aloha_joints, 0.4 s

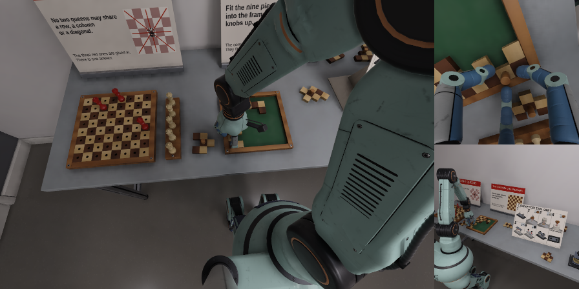R joints -24 14 133 -9 28 -92, 286 133 34, -4 -3 -100, -55 84 0, 35, tips 0 -28 147, 22 12 146, -21 12 146. Torso joints 255. Base. Head -5 69. Camera 29 205 627, 36 -3 -93, -9 -100 0
[-0.415, 0.239, 2.322, -0.152, 0.491, -1.605, 0.25, 0.000, -0.028, 0.147, 0.022, 0.012, 0.146, -0.021, 0.012, 0.146, 0.255, 0.000, 0.000, 0.000, -0.089, 1.200]

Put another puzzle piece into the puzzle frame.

[-0.416, 0.233, 2.322, -0.150, 0.496, -1.606, 0.27, 0.000, -0.027, 0.147, 0.024, 0.014, 0.146, -0.023, 0.013, 0.146, 0.255, 0.000, 0.000, 0.000, -0.089, 1.199]
